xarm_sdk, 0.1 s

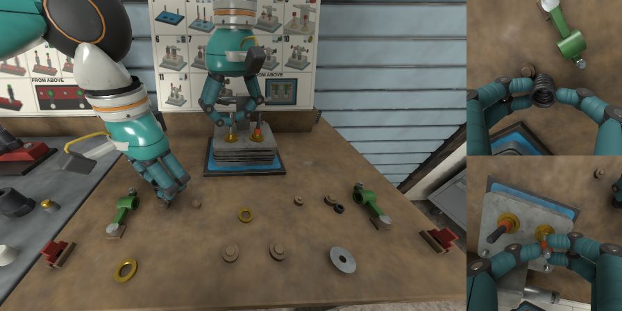R 460 -105 101, -2 4 -100, -12 99 4, 4, tips 0 -11 129, 12 10 130, -12 10 130. L 405 48 22, 0 0 -100, 76 65 0, 25, tips 0 22 130, 12 -20 131, -12 -21 131. Base. Head -17 40. Camera 189 -25 252, 73 -23 -64, -29 -96 0
right.set_servo_cartesian([460.1, -105.2, 101.5, 177.6, -1.1, -173.0])
right.set_gripper_position(30)
right.move_thumb(0.0, -11.4, 129.3)
right.move_index(11.5, 10.5, 130.2)
right.move_middle(-11.5, 9.8, 130.2)
left.set_servo_cartesian([405.4, 48.4, 22.1, 179.9, 0.0, 130.3])
left.set_gripper_position(169)
left.move_thumb(0.0, 21.8, 129.8)
left.move_index(11.5, -20.3, 130.9)
left.move_middle(-11.5, -20.6, 131.0)
base.move(0.0, 0.0, 0.0)
head.move(-17.1, 39.9)

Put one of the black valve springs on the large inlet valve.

right.set_servo_cartesian([460.2, -105.2, 86.4, 177.6, -1.1, -173.0])
right.set_gripper_position(0)
right.move_thumb(0.0, -7.3, 127.9)
right.move_index(11.5, 4.7, 126.5)
right.move_middle(-11.5, 4.9, 127.2)
left.set_servo_cartesian([405.3, 48.3, 22.2, 179.9, 0.0, 130.3])
left.set_gripper_position(164)
left.move_thumb(0.0, 24.8, 129.8)
left.move_index(11.5, -20.3, 129.9)
left.move_middle(-11.5, -17.6, 131.1)
base.move(0.0, -0.2, 0.0)
head.move(-17.0, 39.9)
